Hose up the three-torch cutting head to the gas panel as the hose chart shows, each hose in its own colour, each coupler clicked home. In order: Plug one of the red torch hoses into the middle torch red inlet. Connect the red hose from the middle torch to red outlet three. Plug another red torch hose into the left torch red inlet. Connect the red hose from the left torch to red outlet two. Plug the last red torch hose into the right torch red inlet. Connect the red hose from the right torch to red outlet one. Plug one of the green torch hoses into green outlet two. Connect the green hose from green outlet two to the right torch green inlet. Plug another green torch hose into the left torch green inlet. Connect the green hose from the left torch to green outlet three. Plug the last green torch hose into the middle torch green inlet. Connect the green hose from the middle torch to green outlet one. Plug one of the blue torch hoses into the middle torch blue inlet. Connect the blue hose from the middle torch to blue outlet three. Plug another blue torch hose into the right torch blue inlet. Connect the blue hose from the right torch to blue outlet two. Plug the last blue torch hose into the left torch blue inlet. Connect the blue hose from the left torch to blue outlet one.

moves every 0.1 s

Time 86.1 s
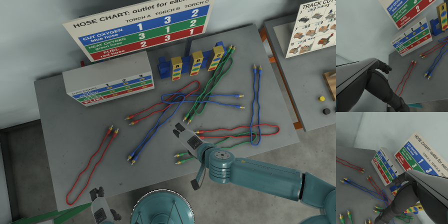C579 R515714260500600500438500579096t515488623i521606624m504606625e594636220 L448725208500600500562500421096t515512623i521394624m504394625e431716137

hold
Lm500502500
Li498500500m500519499
Li496500500m500544485
Li495500500m501556462
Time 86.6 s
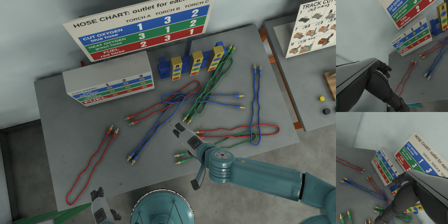C579 R515714260500600500438500579096t515488623i521606624m504606625e594636220 L448725208500600500562500422093t515512623i519394624m504414623e431716137

Li496500500m502543456
Lm502520467
hold
Lm501502493
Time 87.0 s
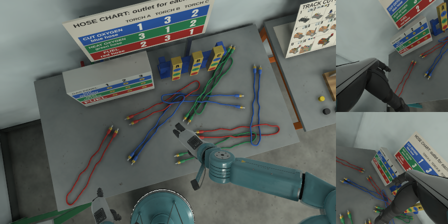C579 R515714260500600500438500579096t515488623i521606624m504606625e594636220 L448725208500600500562500422072t515512623i516395624m506456579e431716137

Lm500500495
Rm500498500
Ri498500500m500481499
Ri496500500m500456485
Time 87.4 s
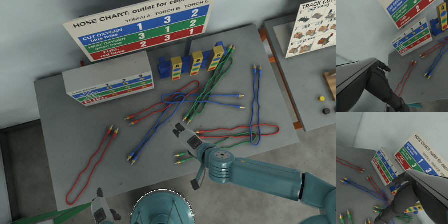C579 R515714260500600500438500579096t515488623i520606624m504595625e594636220 L448725208500600500562500422072t515512623i516395624m506456574e431716137

Ri495500500m501444462
Ri496500500m502457456
Rm502480467
hold
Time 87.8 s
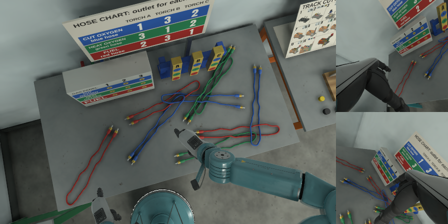C579 R515714260500600500438500579072t515488623i516605624m506544580e594636220 L448724208500600500562500422072t515512623i516395624m506456574e431716137

Rm501498493
Rm500500495
R500501500 L500501500
R500505500e500504500 L500505500e493502503
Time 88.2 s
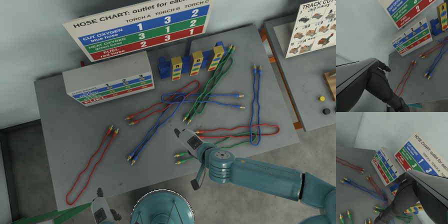C579 R515714260500600500438500579072t515488623i516605624m506544575e594636220 L448725208500600500562500422072t515512623i516395624m506456574e431716137

R500509500e500509500 L500509500e487505505
R500514500e500513500 L500514500e487509505
R500518500e499516500 L500518500e488513505
R500522500e499520501 L500522500e488517504
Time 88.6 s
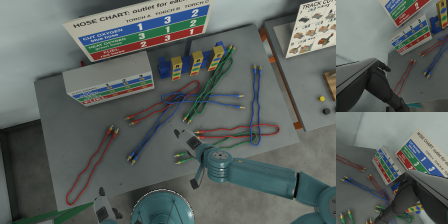C579 R515721260500600500438500579072t515488623i516605624m506544574e594641220 L448732208500600500562500422072t515512623i516395624m506456574e426719138

R500525500e499523501 L500525500e489518503
R500526500e499523502 L500526500e490518502
R500523500e499521501 L500523500e492518503
R500522500e499521501 L500522500e492518503
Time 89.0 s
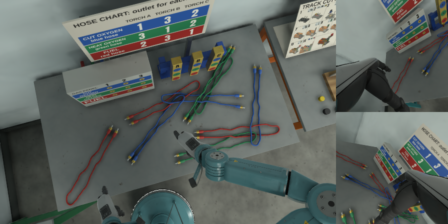C579 R515731260500600500438500579072t515488623i516605624m506544574e593651220 L448742208500600500562500422072t515512623i516395624m506456574e422727139

R500520500e499520501 L500521500e493518504
R500521500e499520501 L500521500e494518504
R500522500e499520501 L500521500e497520502
R500521500e499519501 L500521500e501522500
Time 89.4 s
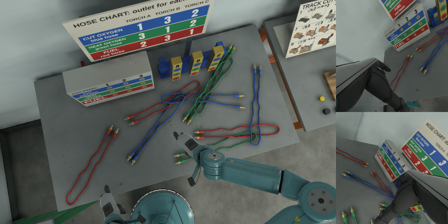C579 R515740260500600500438500579072t515488623i516605624m506544574e593659220 L448751208500600500562500422072t515512623i516395624m506456574e419735141

R500519500e499518501 L500520500e505524499
R500521500e499518501 L500521500e507526498
R500521500e498519501 L500521500e508527498
R500522500e499520501 L500522500e509527497
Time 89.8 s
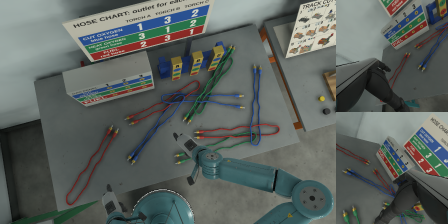C579 R515749260500600500438500579072t515488623i516605624m506544574e593667221 L448760208500600500562500422072t515512623i516395624m506456574e422746140

R500521501e499519501 L500521500e508526498
R500522500e498519501 L500522500e508526498
R500521500e498518501 L500521500e507526499
R500521500e498518501 L500521500e507525499
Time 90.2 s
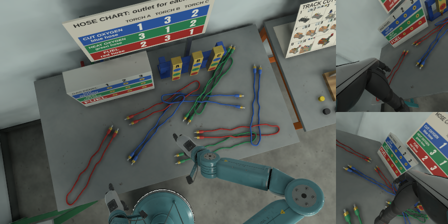C579 R515758260500600500438500579072t515488623i516605624m506544574e592675221 L448769208500600500562500422072t515512623i516395624m506456574e425757139

R500521500e498518501 L500521500e506525499
R500521500e498518501 L500521500e506525499
R500522500e498519501 L500522500e506525499
R500522500e498519501 L500522500e506525499
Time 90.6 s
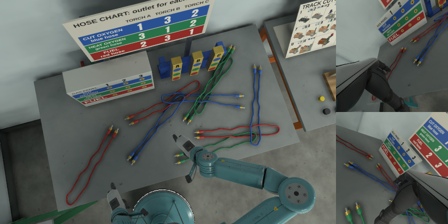C579 R515767260500600500438500579072t515488623i516605624m506544574e591683221 L448778208500600500562500422072t515512623i516395624m506456574e428768138

R500521500e498518501 L500521500e506525500
R500521500e498518501 L500521500e506525499
R500520500e498517501 L500521500e506524500
R500519500e498516500 L500520500e505523501
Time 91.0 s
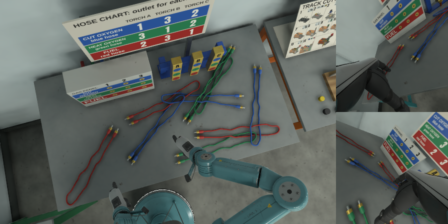C579 R515776260500600500438500579072t515488623i516605624m506544574e590690222 L448787208500600500562500422072t515512623i516395624m506456574e430778138

R500517500e497513499 L500518500e504522503
R500513500e498510498 L500514500499500499500e502519504
R500508500e499507498 L500510501e500512503
hold
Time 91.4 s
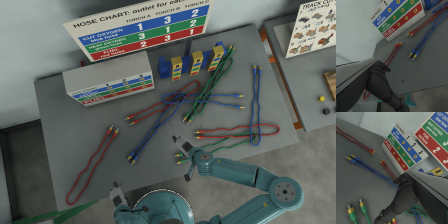C579 R515781260500600500438500579072t515488623i516605624m506544574e590695221 L448792208501600499562499422072t515512623i516395624m506456574e431786139

L500502500
hold
hold
R500501500
hold
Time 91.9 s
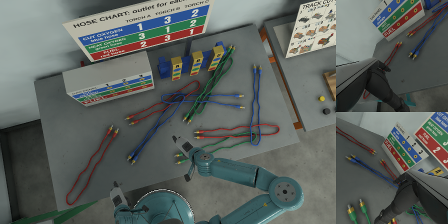C579 R515781260500600500438500579072t515488623i516605624m506544574e590695221 L448792208501600499562499422072t515512623i516395624m506456574e431786139

B501498498
B504491492
B508480483
B513469474
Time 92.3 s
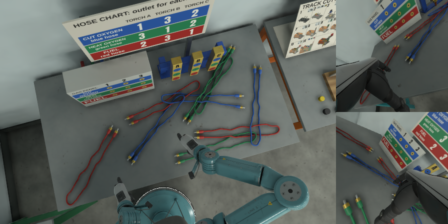C579 R520780263500600500440500580072t515488623i516605624m506544574e594695222 L452792213501600499560499420072t515512623i516395624m506456574e433786144

B517459465
B520451459
B521446454
B522442451
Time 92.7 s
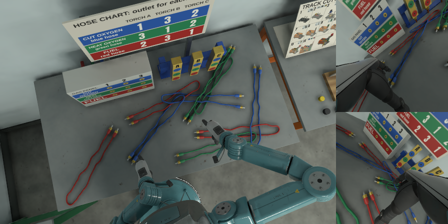C579 R552781280500600500452500588072t515488623i516605624m506544574e616695228 L477792240501600499548499412072t515512623i516395624m506456574e447786171

B523441450
B523442451
B521445453
B519450457
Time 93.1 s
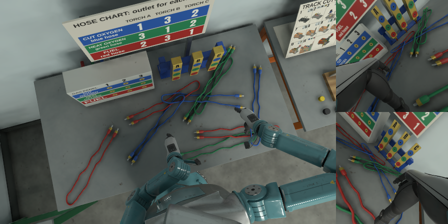C579 R584781291500600500464500593072t515488623i516605624m506544574e643695232 L504793262500600499536499407072t515512623i516395624m506456574e468786200

B516458464
B513467472
B510477480
B505488489
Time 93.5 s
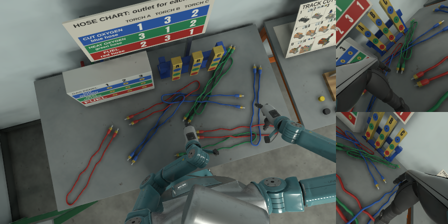C579 R608781296500600500473500596072t515488623i516605624m506544574e660695231 L526792274500600499527499404072t515512623i516395624m506456574e482786216

hold
hold
hold
hold
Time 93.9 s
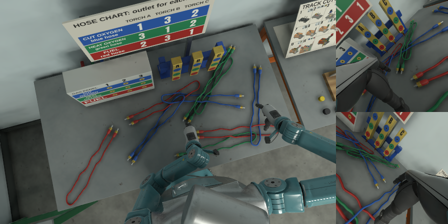C579 R607781296500600500473500596072t515488623i516605624m506544574e661695231 L525792274500600499527499404072t515512623i516395624m506456574e483786217

hold
hold
hold
L500498506503500500500e494498506
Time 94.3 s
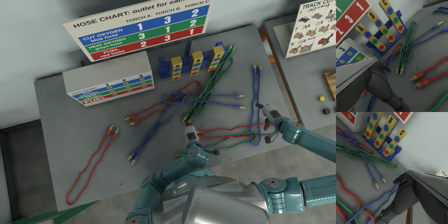C579 R608781296500600500473500596072t515488623i516605624m506544574e661695231 L526792274500600499527499404072t515512623i516395624m506456574e483786217

L499494513508499500500e486495514
L497488525516498501500e475489524
L496482535522499501500e469483529
L496478541525500501500e473483525
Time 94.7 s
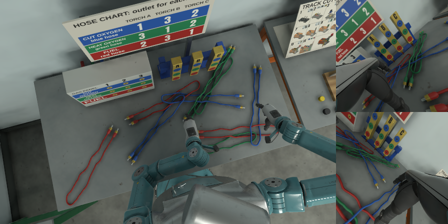C579 R608781296500600500473500596072t515488623i516605624m506544574e661695231 L524786287499597524528523407072t515512623i516395624m506456574e474781226

L498476541525501501500t500497501i500508502e481487517
L499473539525503501500t500492501i500513501e485490513
L500471536524505501500t500489501i500516501e485490511
L502470531524507502500t500489501i500512500e485490510
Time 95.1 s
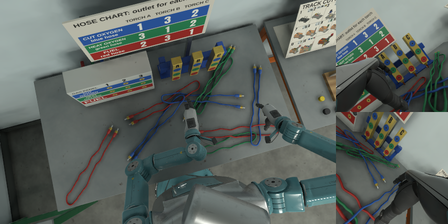C579 R608781296500600500473500596072t515488623i516605624m506544574e661695231 L524774304499583556523555420056t515503624i516409625m506456574e467776232

L504470527523508503500t500488500i500512500e485490509
L506472523522509503500t500488500i500513500e485490508
L507474522521511503500t500489500i500512500e484489508
L508475519520512504500t500489500i500512500e484488508
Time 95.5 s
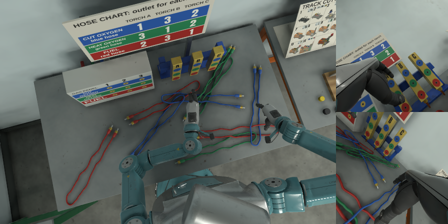C579 R608781296500600500473500596072t515488623i516605624m506544574e661695231 L527762315505561579509578438035t515490625i516424625m506456574e461772236

L509475516519513506500t500490500i500512500
L511477511517514507500t500490500i500512500
L511481509516515507500t500491500i500505500
L511485507514515508500t500490500i500505500
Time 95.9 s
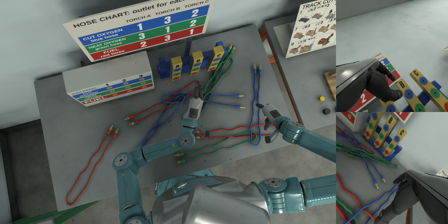C579 R608781296500600500473500596072t515488623i516605624m506544574e661695231 L531753320515544589493590457019t515480625i516435626m506456574e455767239

L511489506513515510500t500489500
L511493503511516511500t500497499i500506499e483483507
L510498501509516512500t501488497i502514496m500500498
L507502501507516513500t500497500i499500500m500501500
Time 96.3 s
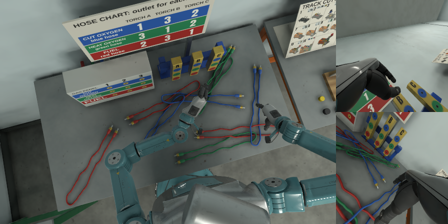C579 R608781296500600500473500596072t515488623i516605624m506544574e661695231 L537749322531532590468592478003t516469623i517445624m506456573e449760242

L505506500505516514500t500492498i500505498m500500499
L501510500504515515500t499503501i498492502m500500501
L499514501502515516500t499502501i499495501
L495518501500514517500e486484502
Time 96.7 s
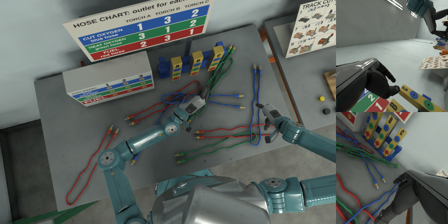C579 R608781296500600500473500596072t515488623i516605624m506544574e661695231 L538754322542536583444583492006t515469624i515439625m506456574e442755243

L492521502499512518500e486484502
L487525503497511519500e487486500
L482528503496510520500
L476528504495508520500
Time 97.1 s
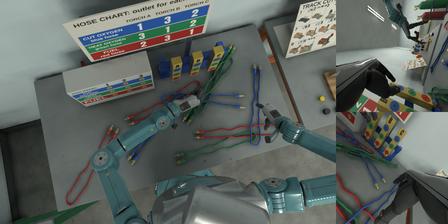C579 R608781296500600500473500596072t515488623i516605624m506544574e661695231 L532766322542551575423564499007t515469625i515438625m506456574e437749243

L471530505493506521500
L464534506492504521500
L457537506491503522500e488481499
L452539502491501522500
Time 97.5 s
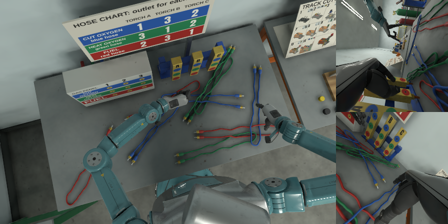C579 R608781296500600500473500596072t515488623i516605624m506544574e661695231 L515781324527570566407537499007t515469625i515438625m506456574e432741243

L450538499490499522500
L454534497490497520500
L459528496492496518500
L470519495494497513500
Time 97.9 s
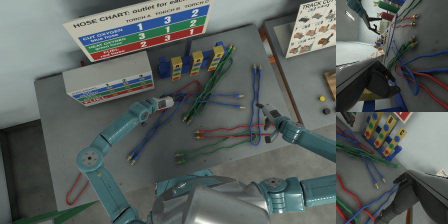C579 R608781296500600500473500596072t515488623i516605624m506544574e661695231 L496795322504582557401510492007t515469625i515438625m506456574e428731243

L481510496496498508500
L491504498498499504500
hold
hold
L501500500
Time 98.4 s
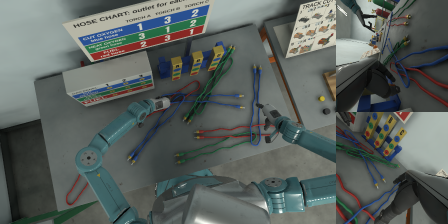C579 R608781296500600500473500596072t515488623i516605624m506544574e661695231 L492797321499584555401505490007t515469625i515438625m506456574e428728244

hold
L501502500
L501505501
L501511503
L500518507
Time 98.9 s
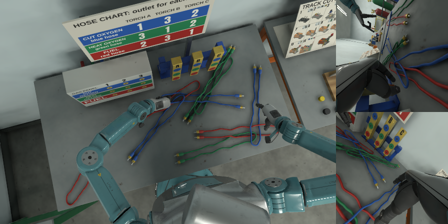C579 R608781296500600500473500596072t515488623i516605624m506544574e661695231 L492798322499584555401505491007t515469625i515438625m506456574e429729244

L499522507
L499523504
L500518502
L501512501
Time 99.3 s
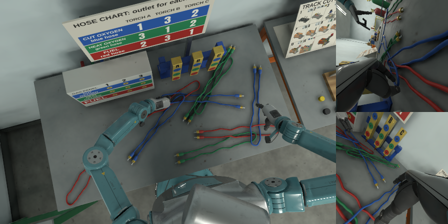C579 R608781296500600500473500596072t515488623i516605624m506544574e661695231 L492808324499584555401505491007t515469625i515438625m506456574e432738244

L501506501
hold
L500501500
Lt500495499i500502500
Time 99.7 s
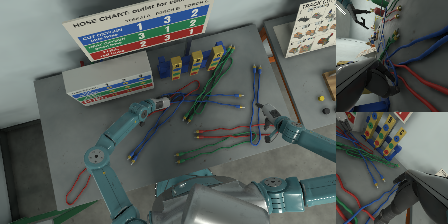C579 R608781296500600500473500596072t515488623i516605624m506544574e661695231 L492809324499584555401505491007t515469625i515438625m506456574e432739244

Lt500493499i500504500
Lt500493500
Li500505500
Lt500496500i500505500
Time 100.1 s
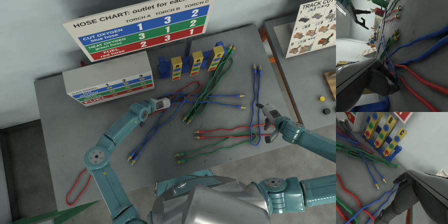C579 R608781296500600500473500596072t515488623i516605624m506544574e661695231 L492809324499584555401505491000t515464625i516442625m506456574e432739244

Lt501494499i501505500
Lt501493500i501505500
Li501506499
Lt500497499i501507499
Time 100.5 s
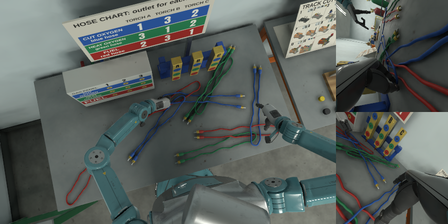C579 R608781296500600500473500596072t515488623i516605624m506544574e661695231 L492809324499584555401505491000t515463626i516445626m506456574e432739244

Lt500496498i500504499
Lt501483494i502515495m500500499
Lt503470489i504524489m500500497
Lt505462483i507532483
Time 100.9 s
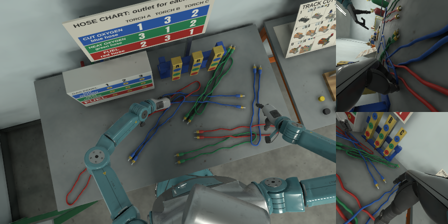C579 R608781296500600500473500596072t515488623i516605624m506544574e661695231 L492809324499584555401505491000t515464626i516448626m506456573e432739244

Lm500500497
Lt504463482m500500497
Lm500500497
L500499500m500500497
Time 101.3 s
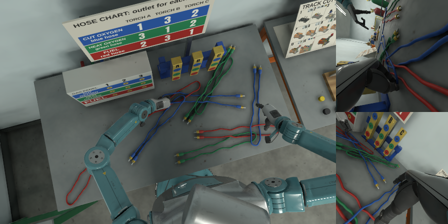C579 R608781296500600500473500596072t515488623i516605624m506544574e661695231 L492809324499584555401505491000t515463626i516447626m506456569e432739244

L500495500m500500497
L499489500m500500497
L495478498m500500497
L490466495m500500497
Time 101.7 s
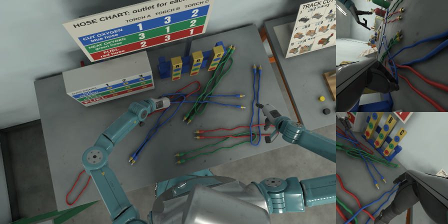C579 R608781296500600500473500596072t515488623i516605624m506544574e661695231 L492805324499584555401505491000t515462626i516447626m506456566e430735244

L484459494500499501500
L480457493501498501500m500499498
L476457492502498501500
L473457491503498501500
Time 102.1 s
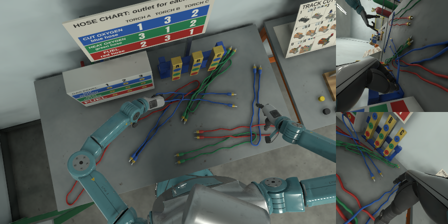C579 R608781296500600500473500596072t515488623i516605624m506544574e661695231 L484787321497583556401504488000t514462626i516447626m506455563e422722239

L471457490503498501500
L470457489503497501500
L470457490
L470457492502498501500
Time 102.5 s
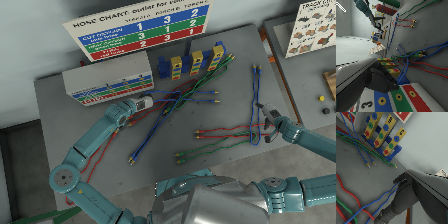C579 R608781296500600500473500596072t515488623i516605624m506544574e661695231 L473771317494580559401503485000t514462626i516447626m506455563e413713228

L468457494503497501500
L467458493503497501500
L466460492503498501500
L466461491502498501500
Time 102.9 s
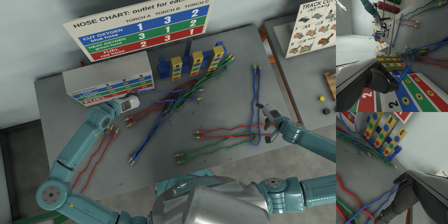C579 R608781296500600500473500596072t515488623i516605624m506544574e661695231 L458751313490578562402502482000t514462626i516447626m506455563e407708217

L466461491502497501500
L467461491503497501500
L467462491503497501500
L466463491502497502500
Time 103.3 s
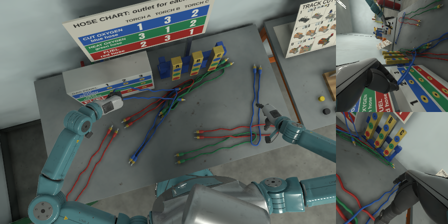C579 R608781296500600500473500596072t515488623i516605624m506544574e661695231 L444735309487575565402502478000t514462626i516447626m506455563e404706208

L466462491502498502500
L467461492503498501500
L471466494503497501500
L476472495502497501500
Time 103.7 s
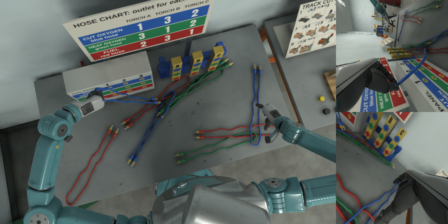C579 R608781296500600500473500596072t515488623i516605624m506544574e661695231 L430719306483572567403501475000t514462626i516447626m506455563e403703203

L483481497501498501500
L490488499501499501500
L496495500
L499498500
